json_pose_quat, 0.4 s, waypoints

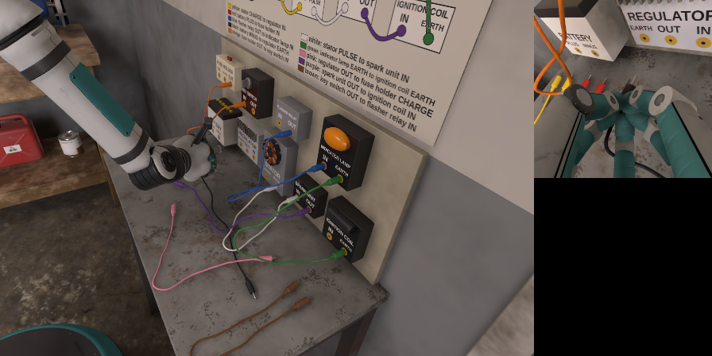R 641 -104 86, 81 42 -41, -26 -36 -89, 6, tips 0 -11 146, 9 -3 145, 7 8 146, -5 10 145, -10 -5 145. Base. Camera 216 -711 553, 59 55 -59, 71 -70 5
{"arm": {"position": [0.641, -0.104, 0.086], "rotation": [0.435, -0.758, 0.361, -0.326], "gripper": 0.006, "thumb": [0.000, -0.011, 0.146], "index": [0.009, -0.003, 0.145], "middle": [0.007, 0.008, 0.146], "ring": [-0.005, 0.010, 0.145], "little": [-0.010, -0.005, 0.145]}, "base": [0.000, 0.000, 0.000]}

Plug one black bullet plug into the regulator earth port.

{"arm": {"position": [0.687, -0.080, 0.066], "rotation": [0.463, -0.713, 0.404, -0.338], "gripper": 0.000, "thumb": [0.000, -0.004, 0.142], "index": [0.001, 0.000, 0.140], "middle": [0.000, 0.000, 0.140], "ring": [-0.001, 0.001, 0.140], "little": [-0.001, 0.000, 0.139]}}
